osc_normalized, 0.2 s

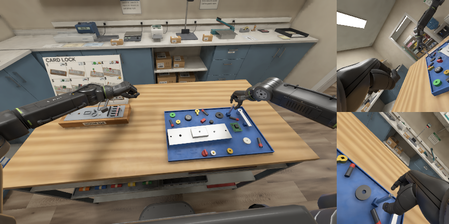R 555 -401 99, 0 0 -100, 100 0 0, 22, tips 13 15 104, 13 63 105, 5 36 62, -8 34 56, -18 33 50. L 596 106 171, 29 -62 -73, -24 69 -68, 0, tips 29 -55 85, 17 -35 54, 4 -34 54, -8 -32 49, -19 -32 46. Base. Head -5 48. Camera 133 -8 548, 66 -6 -75, -9 -100 0

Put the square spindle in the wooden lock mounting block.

[0.000, 0.000, -0.034, 0.000, 0.000, 0.000, 0.47, 0.000, 0.000, 0.000, 0.000, 0.000, 0.000, 0.000, 0.000, 0.000, 0.000, 0.000, 0.000, 0.000, 0.000, 0.000, 0.000, 0.000, 0.000, 0.000, 0.000, 0.000, 1.00, 0.000, 0.000, 0.000, 0.000, 0.000, 0.000, 0.000, 0.000, 0.000, 0.000, 0.000, 0.000, 0.000, 0.000, 0.000, 0.000, 0.000, 0.000, 0.000, 0.000]
